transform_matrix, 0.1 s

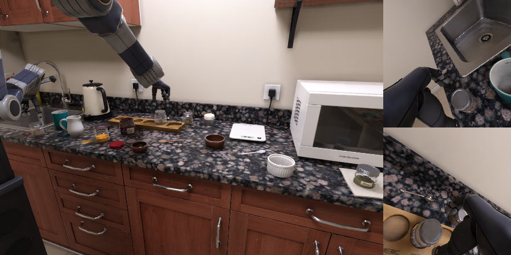R 679 -52 144, -1 -1 -100, 98 -20 -1, 79, tips 15 -1 124, 23 94 126, 6 93 125, -10 40 66, -21 39 60. L 346 498 116, 0 0 -100, 1 -100 0, 80, tips 15 1 124, 24 -95 126, 6 -94 125, -10 -40 66, -22 -39 60. Base. Camera -317 -605 409, 88 33 -35, 35 -94 -1
right matrix: 0.202 0.979 -0.015 0.679 0.979 -0.202 -0.012 -0.052 -0.015 -0.012 -1.000 0.144; gripper: 0.079; thumb: 0.015 -0.001 0.124; index: 0.023 0.094 0.126; middle: 0.006 0.093 0.125; ring: -0.010 0.040 0.066; little: -0.021 0.039 0.060
left matrix: 1.000 0.007 0.001 0.346 0.007 -1.000 0.000 0.498 0.001 0.000 -1.000 0.116; gripper: 0.080; thumb: 0.015 0.001 0.124; index: 0.024 -0.095 0.126; middle: 0.006 -0.094 0.125; ring: -0.010 -0.040 0.066; little: -0.022 -0.039 0.060
base: 0.000 0.000 0.000

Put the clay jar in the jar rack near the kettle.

right gripper: 0.080; thumb: 0.015 -0.001 0.125; middle: 0.006 0.094 0.125
left matrix: 1.000 0.007 0.001 0.346 0.007 -1.000 -0.001 0.498 0.001 0.001 -1.000 0.116; thumb: 0.015 0.001 0.125; index: 0.024 -0.095 0.125; little: -0.021 -0.039 0.060
